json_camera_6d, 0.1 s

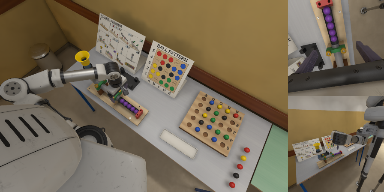R -142 -13 904, 1 45 89, -60 72 -36, 102. Base. Camera 1770, -1 -46 -89
{"arm": {"position": [-0.142, -0.013, 0.904], "rotation": [0.804, 0.529, -0.273, -0.595, 0.719, -0.359], "gripper": 0.102}, "base": [0.000, 0.000, 0.000]}

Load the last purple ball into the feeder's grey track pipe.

{"arm": {"position": [-0.138, -0.013, 0.879], "rotation": [0.804, 0.529, -0.273, -0.595, 0.715, -0.367], "gripper": 0.110}, "base": [0.000, 0.000, 0.000]}
